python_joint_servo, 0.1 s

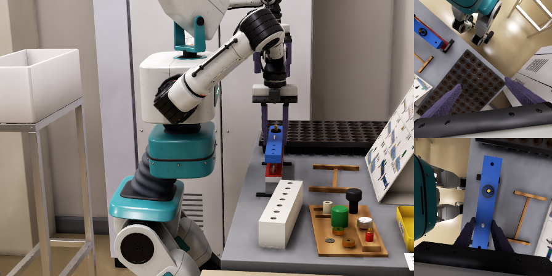R joints 132 20 -111 119 -56 70 -1, 319 -49 119, 0 0 -100, 100 -7 0, 44. L joints 7 132 15 110 -43 93 -111, 322 356 261, 0 0 -100, -70 71 0, 128. Torso joints 273. Base. Camera 252 -1898 615, -7 96 -25, 100 7 -3
right.servo_j([2.305, 0.356, -1.938, 2.073, -0.975, 1.219, -0.019])
right.gripper.move(0.044)
left.servo_j([0.118, 2.300, 0.258, 1.923, -0.755, 1.624, -1.931])
left.gripper.move(0.128)
torso.move(0.273)
base.move(0.000, 0.000, 0.000)

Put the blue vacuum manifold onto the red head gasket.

right.servo_j([2.296, 0.351, -1.951, 2.081, -0.990, 1.202, -0.013])
right.gripper.move(0.034)
left.servo_j([0.119, 2.300, 0.258, 1.925, -0.755, 1.623, -1.931])
